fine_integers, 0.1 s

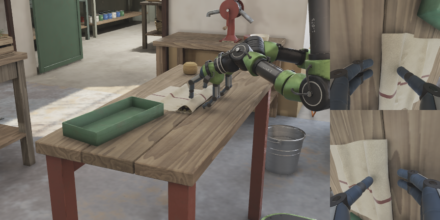R 453 -71 37, 42 0 -91, -91 0 -42, 47, tips 0 -32 145, 12 32 146, -12 32 146. L 451 78 36, 42 0 -91, 91 0 42, 46, tips 0 32 145, 12 -31 147, -12 -31 147. Base. Camera -87 1468 511, 41 -85 -33, -90 -44 -1
45324,-7144,3663,-19854,19808,-4384,4685,0,-3211,14527,1151,3196,14630,-1152,3171,14630,45090,7806,3634,19790,19812,4408,4598,0,3227,14530,1152,-3090,14655,-1151,-3072,14652,0,0,0

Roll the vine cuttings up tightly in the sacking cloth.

45296,-7116,3366,-19843,19806,-4395,4255,0,-2913,14525,1152,3025,14628,-1151,2912,14630,45128,7775,3264,19804,19833,4389,4121,0,2883,14467,1151,-2926,14647,-1151,-2908,14643,1,9,1
